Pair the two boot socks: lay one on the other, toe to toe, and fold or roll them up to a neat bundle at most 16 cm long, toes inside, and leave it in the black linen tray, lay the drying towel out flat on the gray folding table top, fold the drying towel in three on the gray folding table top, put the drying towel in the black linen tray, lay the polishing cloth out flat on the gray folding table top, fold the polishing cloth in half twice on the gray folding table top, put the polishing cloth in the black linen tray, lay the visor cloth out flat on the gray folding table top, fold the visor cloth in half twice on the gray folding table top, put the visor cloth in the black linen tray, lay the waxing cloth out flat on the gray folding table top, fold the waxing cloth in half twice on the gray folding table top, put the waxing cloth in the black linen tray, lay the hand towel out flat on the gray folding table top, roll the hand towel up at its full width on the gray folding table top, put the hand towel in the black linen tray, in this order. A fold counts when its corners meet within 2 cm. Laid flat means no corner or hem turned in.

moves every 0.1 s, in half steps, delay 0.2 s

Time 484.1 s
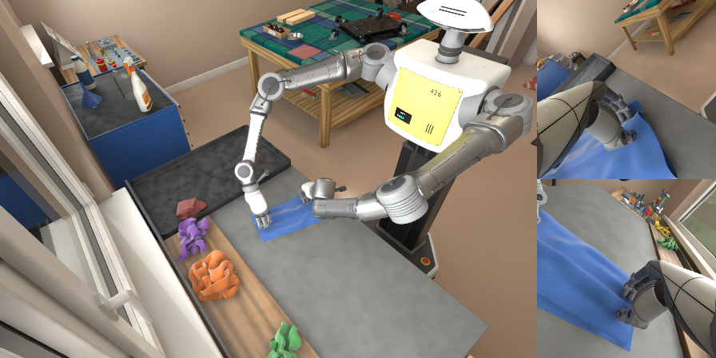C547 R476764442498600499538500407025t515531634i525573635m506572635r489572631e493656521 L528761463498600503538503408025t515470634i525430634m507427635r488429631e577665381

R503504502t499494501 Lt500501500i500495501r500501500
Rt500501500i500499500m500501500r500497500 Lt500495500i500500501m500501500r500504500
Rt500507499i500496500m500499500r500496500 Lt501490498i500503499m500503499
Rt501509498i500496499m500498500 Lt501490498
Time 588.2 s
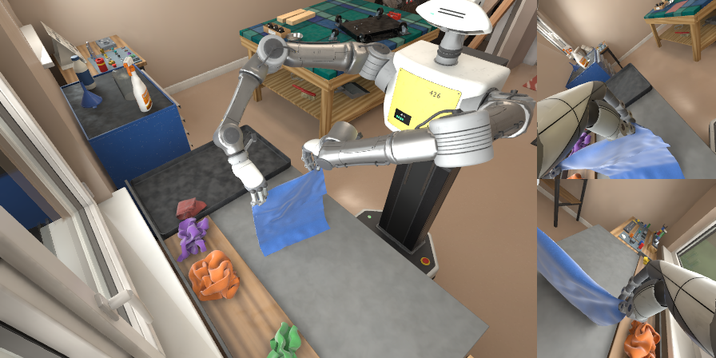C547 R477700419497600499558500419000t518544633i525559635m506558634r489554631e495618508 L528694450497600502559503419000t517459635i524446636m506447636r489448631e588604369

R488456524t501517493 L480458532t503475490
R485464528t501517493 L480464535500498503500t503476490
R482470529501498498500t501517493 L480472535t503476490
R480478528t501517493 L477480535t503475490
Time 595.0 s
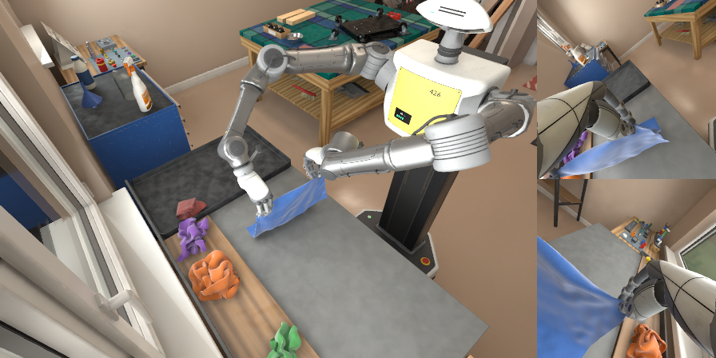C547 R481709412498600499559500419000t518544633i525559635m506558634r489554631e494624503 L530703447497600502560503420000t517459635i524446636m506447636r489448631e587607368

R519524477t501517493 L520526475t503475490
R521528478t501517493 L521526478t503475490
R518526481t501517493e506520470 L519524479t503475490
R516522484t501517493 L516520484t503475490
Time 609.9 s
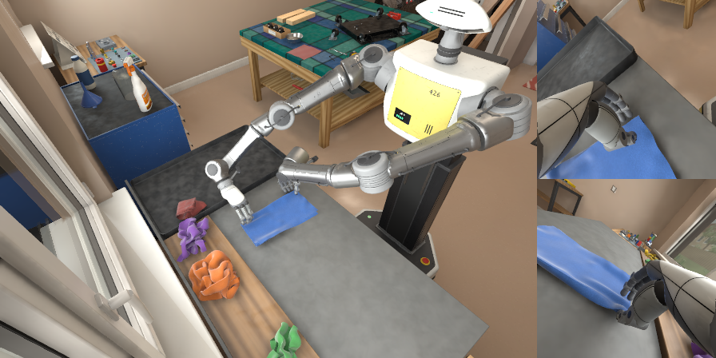C547 R458761444514596475554471421028t515529634i525573635m506573635r489573631e501679507 L509757479513597478555474420028t515471634i525427636m506427635r488427631e567669412

R508464499515500510500 L504470498515500510500
R509462494518500513500 L509468491519500511500
R514466490519500511500 L512470486521500512500
R515474489518500510500 L513476482518500510500
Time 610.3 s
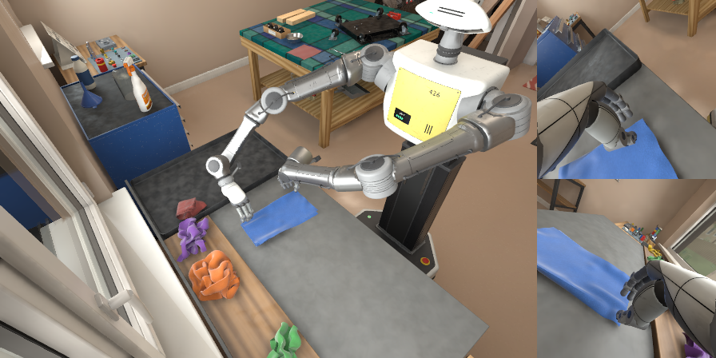C547 R458755444508598483555482418028t515529634i525573635m506573635r489573631e496666513 L508752479507599486556485419028t515471634i525427636m506427635r488427631e568668405

R511480491511500508500 L513482485513500506500
R506486495507500505500
L504496498502500501500
hold
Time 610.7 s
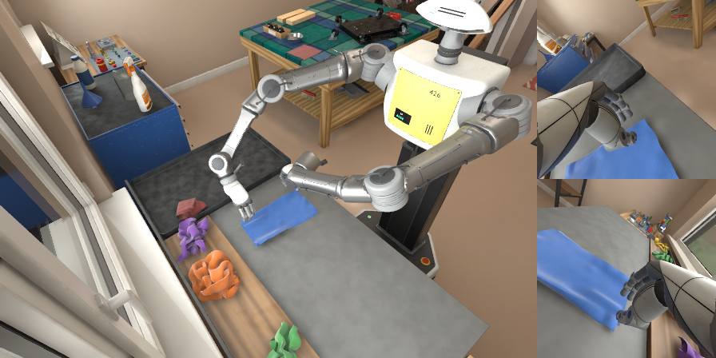C547 R460751443501600494556495417028t515529634i525573635m506573635r489573631e493653513 L510748476500600498557498418028t515471634i525427636m506427635r488427631e571668394

hold
hold
hold
hold
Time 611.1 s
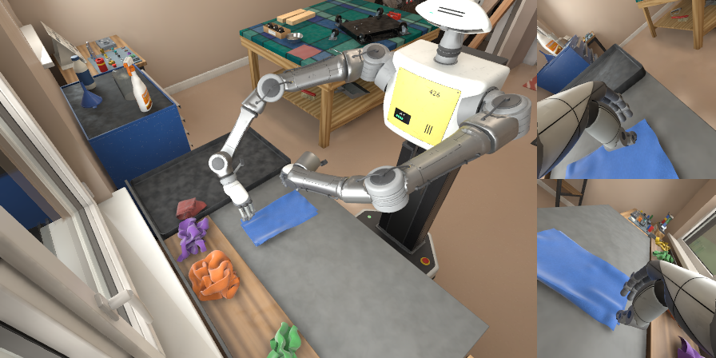C547 R459750443501600495556495417028t515529634i525573635m506573635r489573631e493652512 L510748476500600498557498418028t515471634i525427636m506427635r488427631e572668393

R502504504t500502500i500498500m500498500r500498500
R500510507502500501500t500506499m500499500
R498516510503500502500t500501500i500500501r500499500
R495518514503502502500t500502499i500499500r500499500
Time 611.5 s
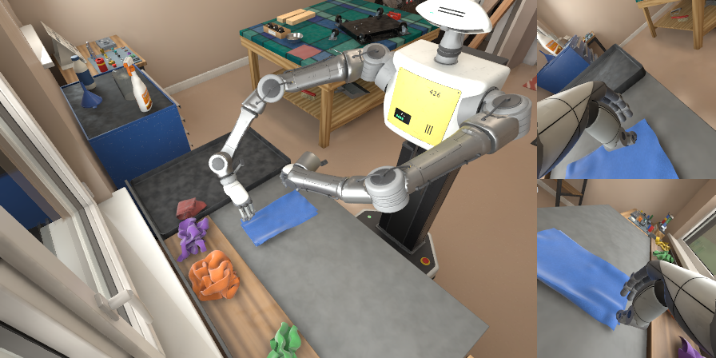C547 R459751443501600495556495417026t515530634i525572635m506572635r489572631e493653512 L510748476500600498557498418028t515471634i525427636m506427635r488427631e572668393

R497522515503502502500t501510497i499494498m500497499
R498522513505502503500t500501500i500498499m500500501
R500518510t500505499i500496499m500499499
R501516508t499493502i501503501m500500501
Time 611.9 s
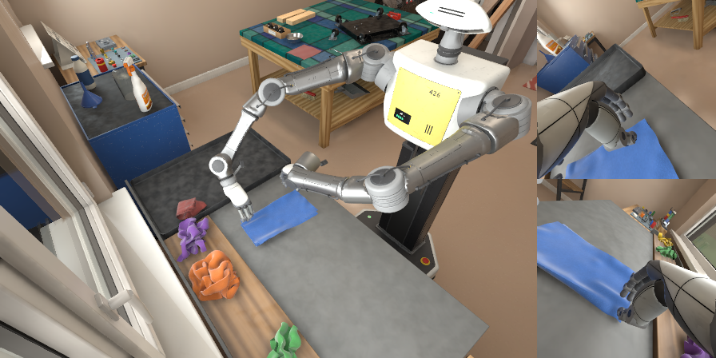C547 R458756446499600497555498417016t516537632i524568634m506571635r489571631e494656512 L510748476500600498557498418028t515471634i525427636m506427635r488427631e572668393

R501518508502500501500
R504518508i500503501
R504516505499500502500
R503514502
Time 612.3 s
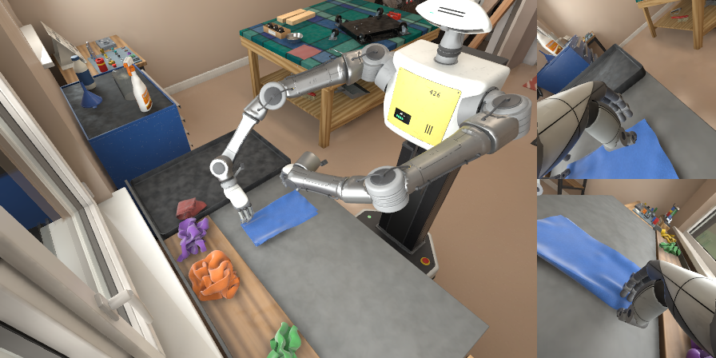C547 R457760448499600499555500416022t515532634i525570635m506571636r489571631e494659511 L510748476500600498557498418028t515471634i525427636m506427635r488427631e572668393

R504510501498500499500
R506506499
hold
hold
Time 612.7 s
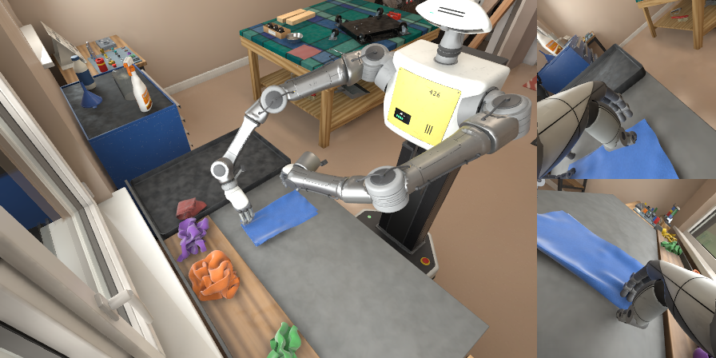C547 R457764448499600498555499416023t515531634i525571635m506570636r489571631e495663511 L510748476500600498557498418028t515471634i525427636m506427635r488427631e572668393

Rm500501500
hold
Rm500502500
R504500501
hold
R504500501
hold
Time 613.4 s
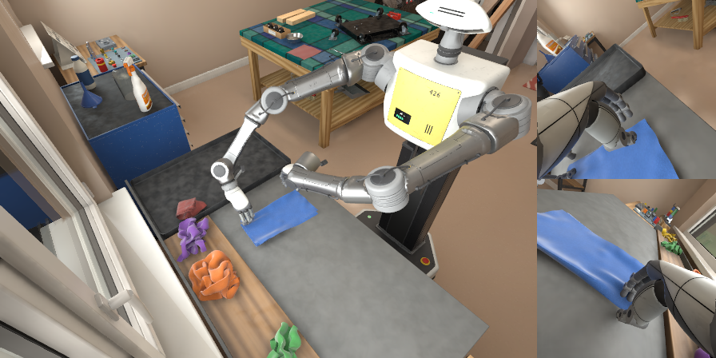C547 R457764448499600497555498416023t515531634i525570635m506570635r489571631e495664511 L510748476500600498557498418028t515471634i525427636m506427635r488427631e572668393

hold
hold
Rm501502501
R504500501
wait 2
Rm500502502
R503502502497500498500i500501501
R503502502493500495500m500503502
R503504502492502497500
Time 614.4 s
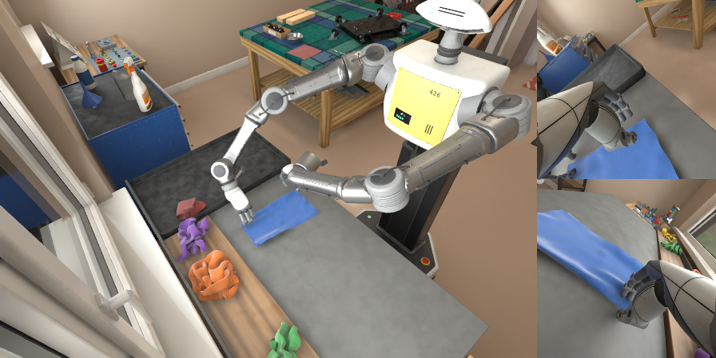C547 R457764448499600497555498416023t515531634i525570635m507570635r489571631e496664511 L510748476500600498557498418028t515471634i525427636m506427635r488427631e572668393

R503502502492502497500i500501500
Rm499503501
hold
hold
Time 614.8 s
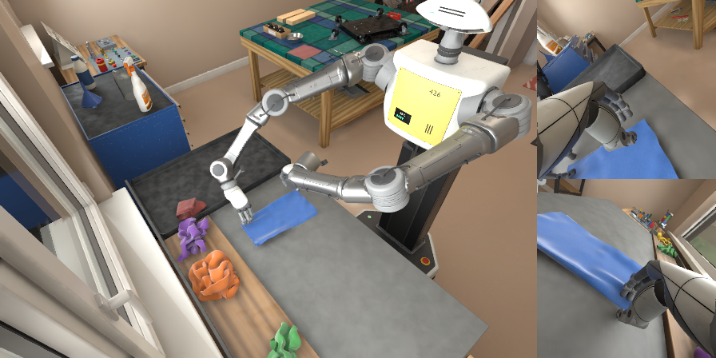C547 R457764448502600491554492416024t515531634i525571636m507571636r489571631e496667512 L510748476500600498557498418028t515471634i525427636m506427635r488427631e572668393

hold
Rm500501500
Rt500501501i500497500m500498500r500498500
R506502499t501504501i500494500m501494500r500495500
R507502497t501504500i500494499
R508502496t501507499i500493499m500494499r500495500
R508502496t501508499i500494500m500493499r500495500
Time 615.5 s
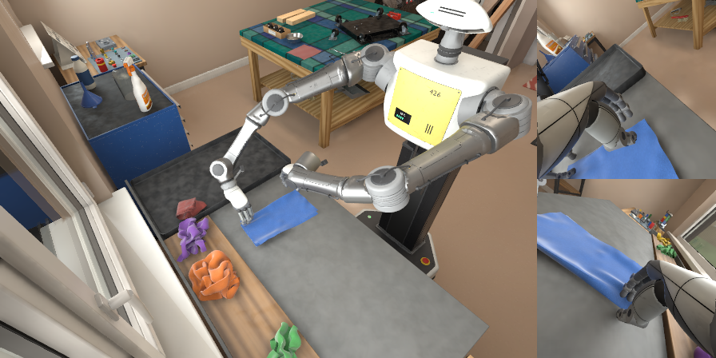C547 R457764448502600492554492416022t515531635i525569636m506570636r489569631e496667512 L510747476500600498557498418028t515471634i525427636m506427635r488427631e572668393

R507500497t501505500r500495500
R507498497t501504500i500495500m500495500r500495500
R507500497500500500500t501504500i500494500m500495500r500495500
R507500497t501505500m500495500r500495500
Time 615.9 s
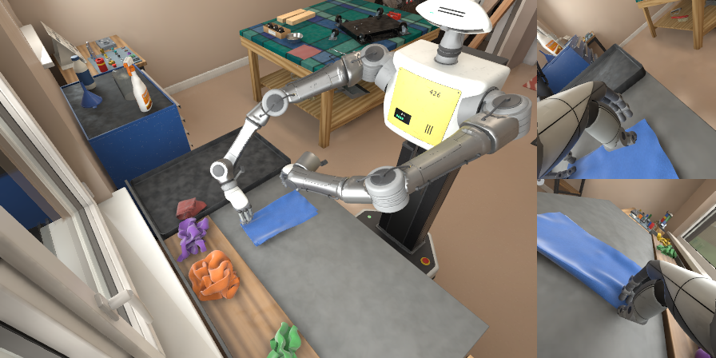C547 R458764447502600491554492416007t517538634i525561636m507562635r489562631e496667512 L510748476500600498557498418028t515471634i525427636m506427635r488427631e572668393

R508500499t501506500i500494500m500495500r500495500
Rt501507500i500495499m500495500r500495500
R507502497t501509499m500494500r500495500
R507502497t502510499m500499499
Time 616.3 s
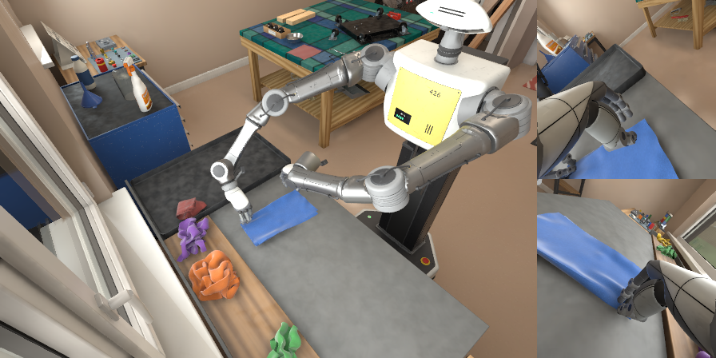C547 R458764446502600491554491416001t517539635i525555636m507558636r489556631e496667512 L510747476500600498557498418028t515471634i525427636m506427635r488427631e572668393

Rt501509498i499497499m499497499
Rt502513496i498494498m499497498
Rt502515495i498492497m500495499
Rt502514495
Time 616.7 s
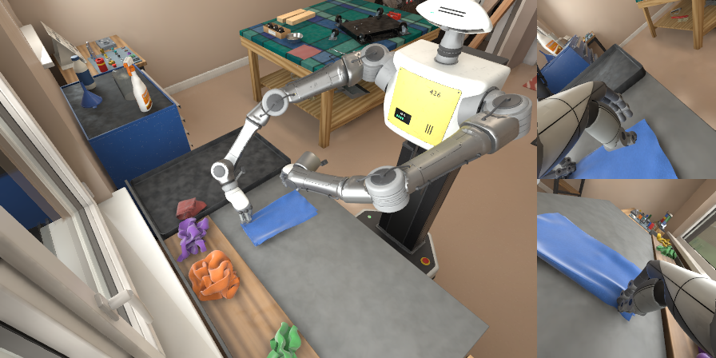C547 R459764446502600491554492416000t517544636i526553635m507555635r489552632e496667511 L510747476500600498557498418028t515471634i525427636m506427635r488427631e572668393

Rt501513495
Rt502518493i496490496m499497498
Rt503523490i495487494m499496497
Rt503523490
Rt503523490
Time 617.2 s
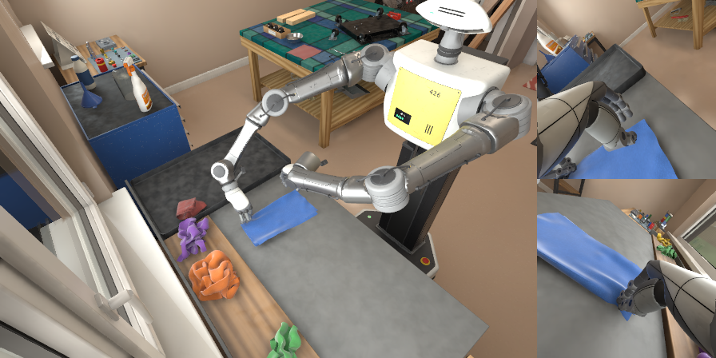C547 R459764446502600491554492416000t518546635i526553635m507551635r489552631e496667511 L510748476500600498557498418028t515471634i525427636m506427635r488427631e572668393

Rt502522491i497484493m500497499
Rt502522491
Rt502522491
Rt502521491
Rt502521491
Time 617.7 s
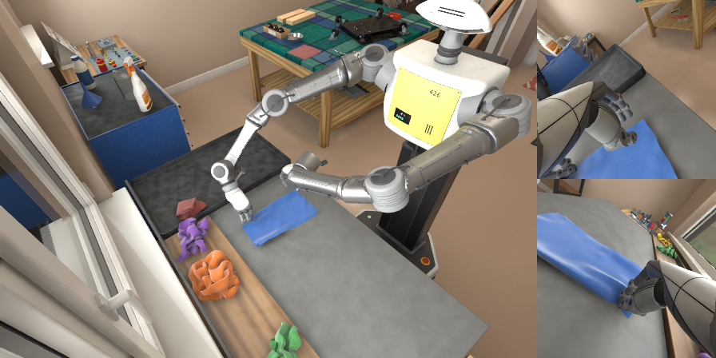C547 R459764446502600491554491416000t518549634i526555636m506549633r489552631e496667511 L510748476500600498557498418028t515471634i525427636m506427635r488427631e572668393

Rt502521491
Rt502521491
R504490501t502521491
R504482501t502521491
R504478501t502521491
R504478501t502521491
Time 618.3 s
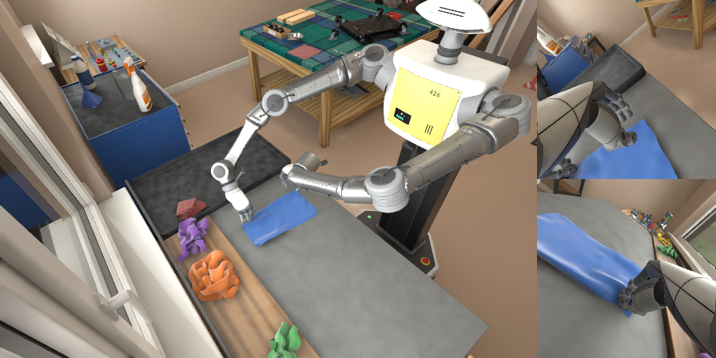C547 R459764446502600491554491416000t518549634i526555636m506548633r489552631e496667512 L510748476500600498557498418028t515471634i525427636m506427635r488427631e572668393

Rt502521491
Rt502521491
Rt502521491
Rt499497500i499500499m500506502r500504500
